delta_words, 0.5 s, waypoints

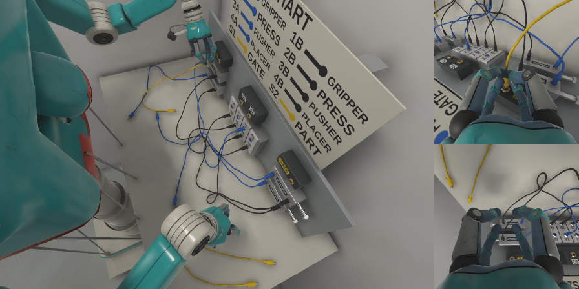R 69 604 86, 40 90 18, 29 -31 91, 30, tips 0 -22 123, 22 0 123, 0 22 123, -22 0 123. L 8 538 615, 32 86 -40, -88 42 21, 7, tips 0 6 121, 8 0 122, 0 -14 123, -14 0 123. Base. Camera 764, 8 88 47, 100 -9 0

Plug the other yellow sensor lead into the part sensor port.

R right 0 open 1t500500500i500500500m500500500r500500500 L right 16 down 3 away 5 tipaway 0 close 7t500488492i479500486m500524485r524500484 B500500500
